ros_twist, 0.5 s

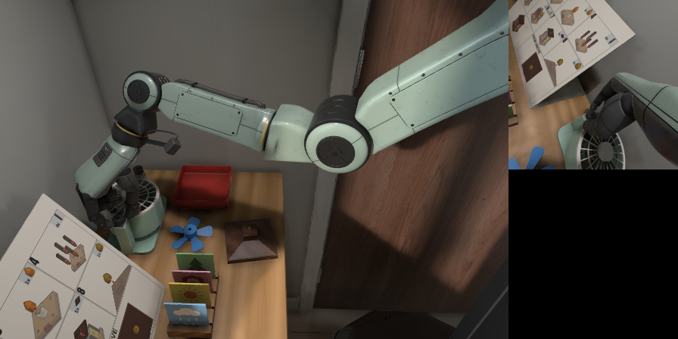R 762 -88 865, -1 -1 -100, 79 62 -1, 13, tips 20 33 149, 21 79 150, 8 52 90, -13 48 79. Base. Camera 468 411 1426, 3 -76 -65, -100 -4 0

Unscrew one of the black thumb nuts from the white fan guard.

twist: {linear: {x: 0.001, y: 0.000, z: 0.000}, angular: {x: -0.01, y: -0.01, z: -0.70}}
gripper: {position: 0.013}
thumb: {thumb_x: 0.000, thumb_y: 0.000, thumb_z: 0.000}
index: {index_x: 0.000, index_y: 0.000, index_z: 0.000}
middle: {middle_x: 0.000, middle_y: 0.000, middle_z: 0.000}
ring: {ring_x: 0.000, ring_y: 0.000, ring_z: 0.000}
cmd_vel: {linear: {x: 0.000, y: 0.000}, angular: {z: 0.000}}
